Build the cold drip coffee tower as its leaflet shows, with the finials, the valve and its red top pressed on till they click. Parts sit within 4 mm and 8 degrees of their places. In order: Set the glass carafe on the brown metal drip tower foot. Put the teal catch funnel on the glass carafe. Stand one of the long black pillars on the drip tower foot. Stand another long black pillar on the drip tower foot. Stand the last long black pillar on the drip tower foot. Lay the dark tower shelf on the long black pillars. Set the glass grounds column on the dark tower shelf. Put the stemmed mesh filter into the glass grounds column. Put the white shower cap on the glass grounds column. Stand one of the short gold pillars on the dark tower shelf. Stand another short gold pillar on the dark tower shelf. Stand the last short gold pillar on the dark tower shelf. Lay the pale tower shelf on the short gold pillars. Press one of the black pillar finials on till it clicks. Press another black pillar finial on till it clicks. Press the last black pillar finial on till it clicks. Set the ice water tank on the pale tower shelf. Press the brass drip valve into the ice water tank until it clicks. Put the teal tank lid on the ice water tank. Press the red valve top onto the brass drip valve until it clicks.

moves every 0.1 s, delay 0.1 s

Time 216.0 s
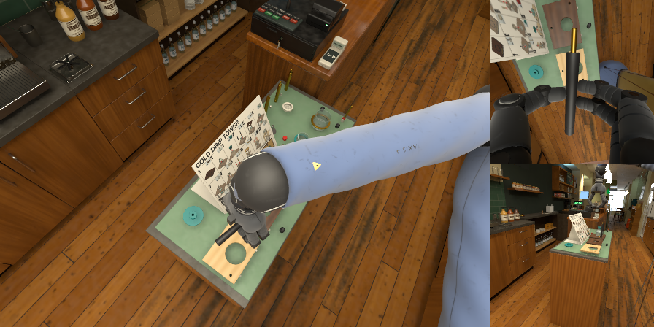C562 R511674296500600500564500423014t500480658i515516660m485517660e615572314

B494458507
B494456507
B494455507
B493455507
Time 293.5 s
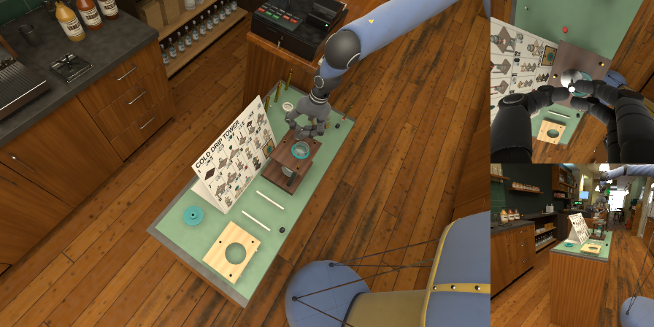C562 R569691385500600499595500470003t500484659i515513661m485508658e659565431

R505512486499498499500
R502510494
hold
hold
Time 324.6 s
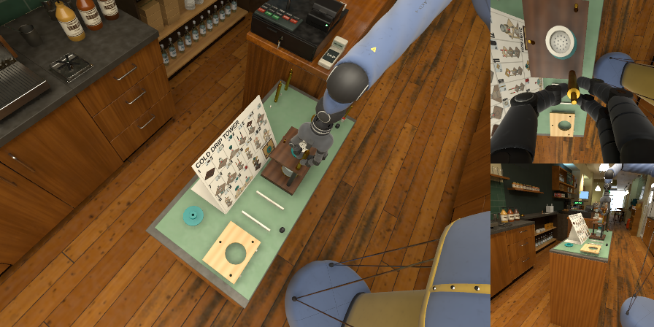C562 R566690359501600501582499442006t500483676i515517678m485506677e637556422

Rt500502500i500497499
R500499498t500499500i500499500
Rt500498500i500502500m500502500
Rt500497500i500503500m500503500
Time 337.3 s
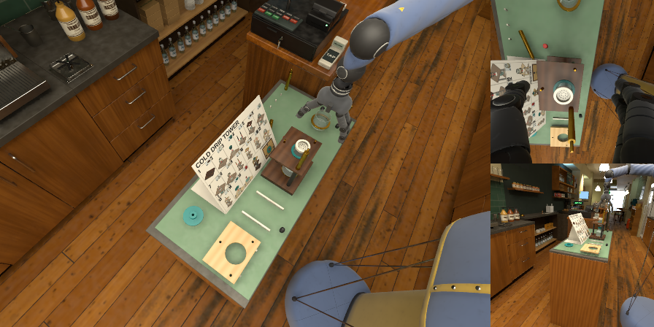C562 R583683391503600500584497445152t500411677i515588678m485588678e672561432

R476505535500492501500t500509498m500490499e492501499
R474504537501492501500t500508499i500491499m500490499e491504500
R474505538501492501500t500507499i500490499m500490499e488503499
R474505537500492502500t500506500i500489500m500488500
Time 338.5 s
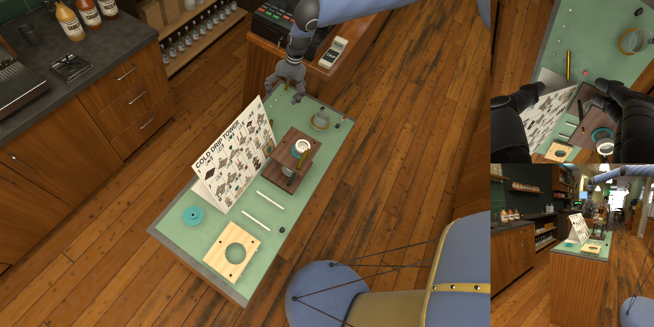C562 R554698437500600499597499478083t500441677i515548677m485545675e653568430

R496550506t500510499i500489486m500489490e484531499
R499552500t500512491i500490491m500491495e486532499
R500552498t500512487i500496497m500498499e488533499
R501552497t500512484i500496499m500496499e488533499
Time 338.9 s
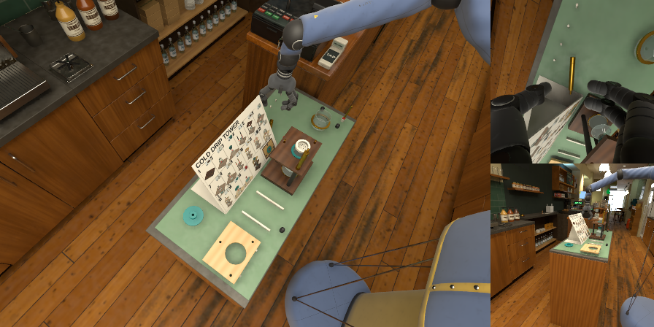C562 R552720442501600499598499479056t500453675i515532661m485530660e646580429

R501549497t500511489i500496500
R501544498t500509494m500497500
R501534498t500507498
R500522498t500495504m500498500
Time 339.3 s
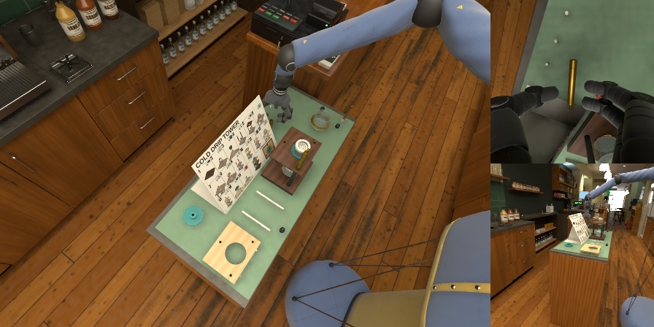C562 R552743442501600499598499479037t500468658i515528660m485527660e640593428

R500509498t500495501m500500501
Rt500501500m500501500
R501498498t500506498m500501500
hold
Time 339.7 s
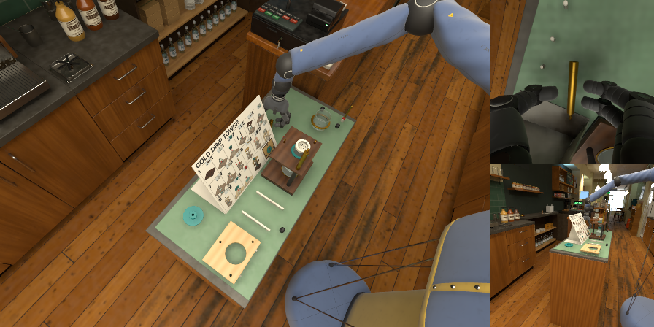C562 R552749442500600500598500479038t500466660i515527660m485526660e639597428

R500499498
R500506499
R500513499
R500516498
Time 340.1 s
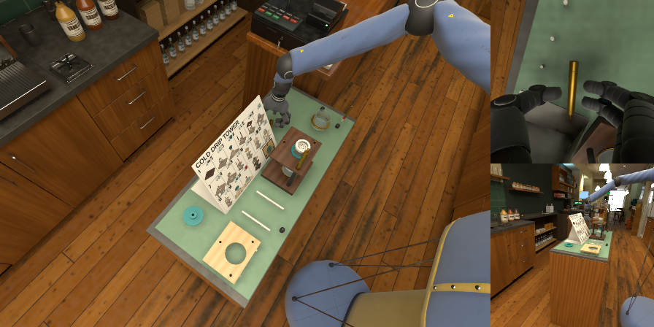C562 R552751441500600500598500479032t500472659i515527660m485527660e639598427

R501515498
R501512498
R500509498
R500509498
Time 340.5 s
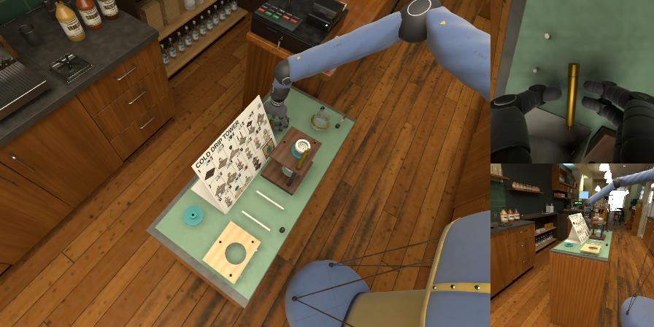C562 R552758442500600500598500479032t500472659i515527660m485527660e637603426

R501508499
R501504499
hold
R501500499500500501500t500504500i500495500m500495500
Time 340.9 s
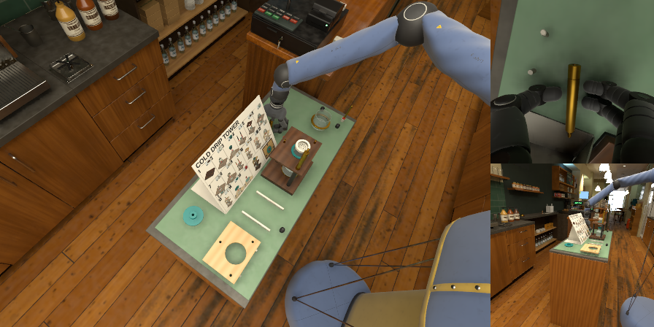C562 R552761441500600500598500479032t500472658i515527660m485527660e636606426

hold
hold
Rt500503500i500496500m500496500
Rt500503500i500496500m500496500
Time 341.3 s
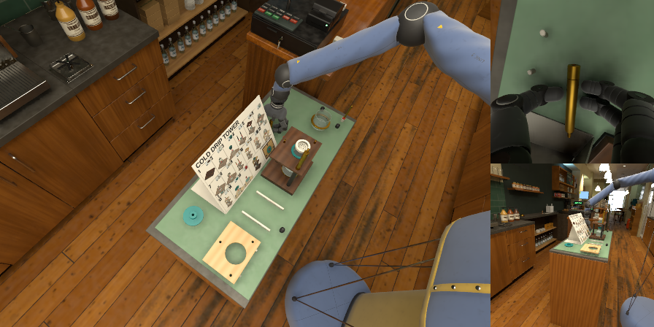C562 R552761441499600500598501479025t500475658i515523659m485523660e637606426

Rm500496500
Rt500504500i500496501m500496501
Ri500496501m500496501
Rt500504500i500496500m500495500
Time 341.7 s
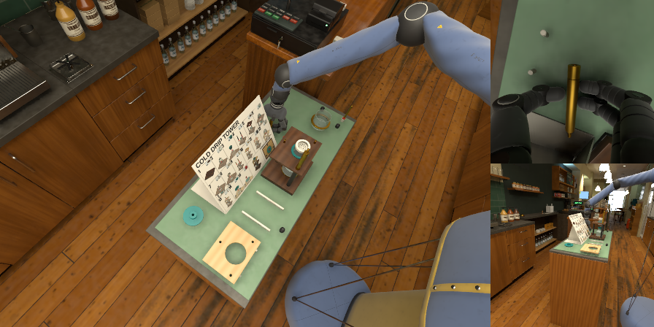C562 R552761441499600500598501479019t500477658i515520660m485519660e637606426

Rt500499500i500495500m500499500
R499500499i500499500
Rt500501499m500498499
Rt500504498i500498499m500497499
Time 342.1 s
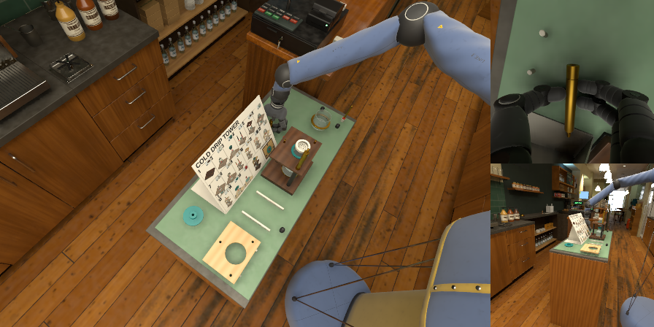C562 R552761441500600500598500479016t500478659i515517660m485518660e637606426

Rt500505498i500497499
Rm500496499
R499497499
R499494499i500496499
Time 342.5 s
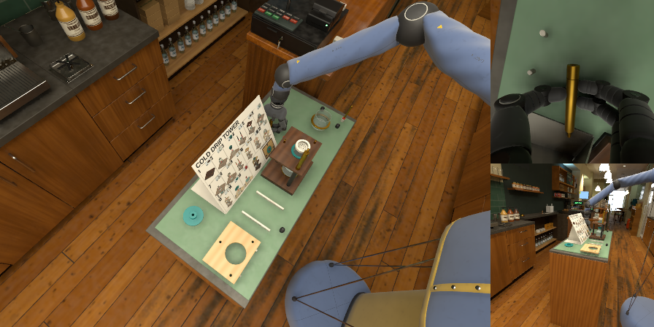C562 R552761441500600500598500479015t500480658i515518660m485518660e637606426

R500491499e502503501
R500488498e504506502
R500487498e503503501
R501484499
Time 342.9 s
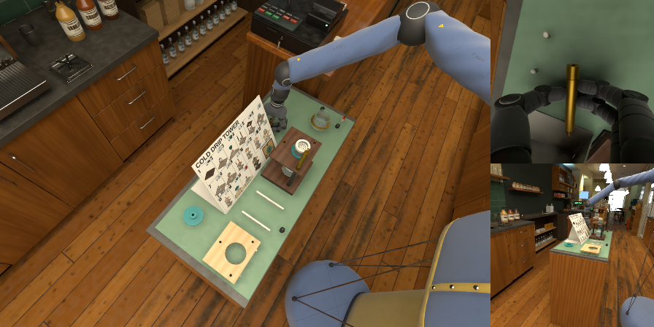C562 R552759441499600500598501479014t500480658i515517660m485517660e639606427

R500486499
hold
hold
hold
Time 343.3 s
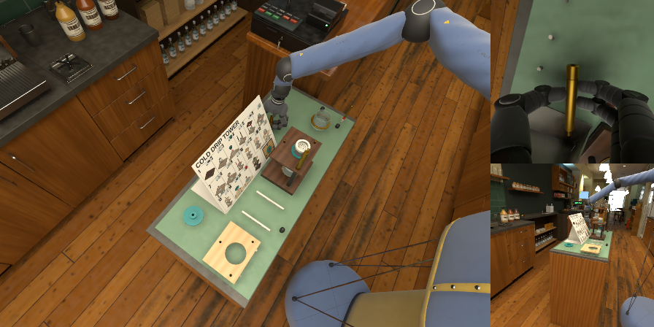C562 R552754442499600500598501479014t500480658i515517660m485517660e640604427

hold
R506493505
R512488512
R517484517
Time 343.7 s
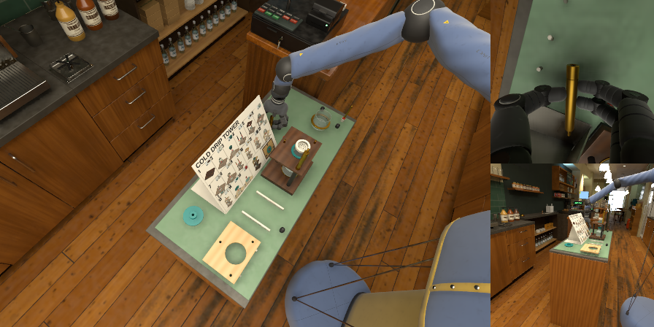C562 R553754443499600500598500479014t500480658i515517660m485517660e641603428

R519482519
R519479517499501500500
R518478511496502501500
R517476504492505503500
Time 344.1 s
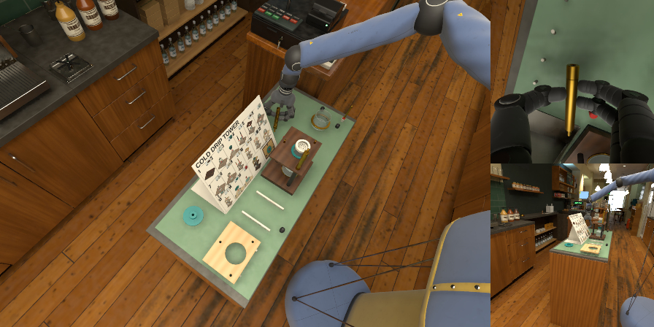C562 R561747451499600499598501478014t500480658i515517660m485517660e650598431

R517475500488507505500
R518474496486508506500
R518472494486509506500
R517472492485509506500
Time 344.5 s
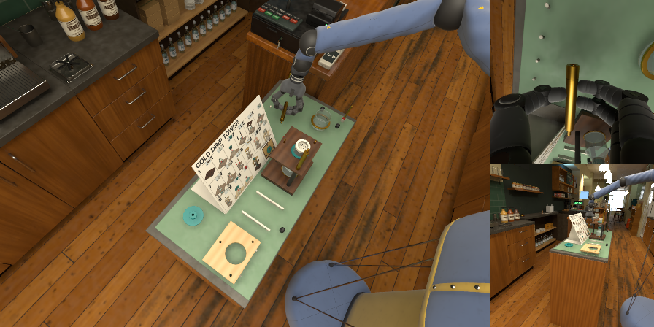C562 R568736451491598484595504468014t500480658i515517660m485517660e667596434

R517473491485508506500
R517473490485508506500e534501503
R517473489485508506500e534501501
R517474488485508506500
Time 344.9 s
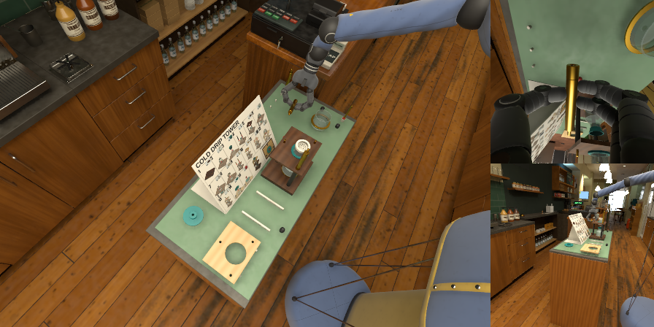C562 R575724447478592466589505455014t500480658i515517660m485517660e685595436

R517476486484508506500
R516479485484509506500t500503499m500496498
R515479483485509507500
R514481480487508509500
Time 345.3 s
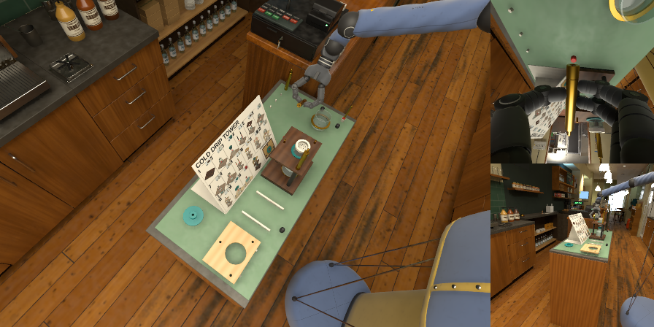C562 R581715442467582453583502445014t500480658i515517660m485517660e703597435

R514483478488507512500
R514484476488507513500
R515485475488508513500
R514487473488508513500
